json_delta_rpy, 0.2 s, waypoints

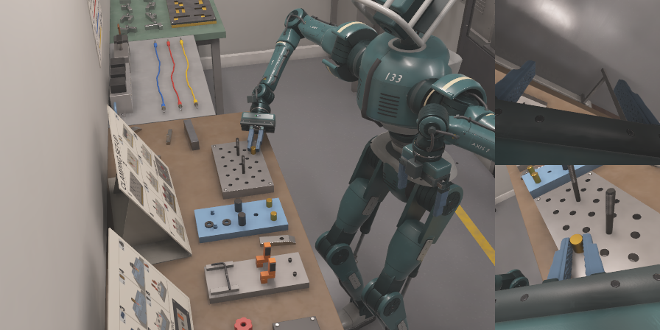R 371 -274 46, 58 69 -42, 77 -64 0, 17. L 269 351 226, 0 0 -100, 0 100 0, 110. Base. Camera 1127 1121 1108, -38 -72 -58, -87 48 -3

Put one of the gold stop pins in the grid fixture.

{"right": {"position": {"x": -0.2, "y": 0.2, "z": -1.9}, "grip": 0.07}, "left": {"position": {"x": -0.2, "y": 0.1, "z": 0.0}}, "base": {"forward": -0.1, "left": 0.0, "turn_left": 0.0}}
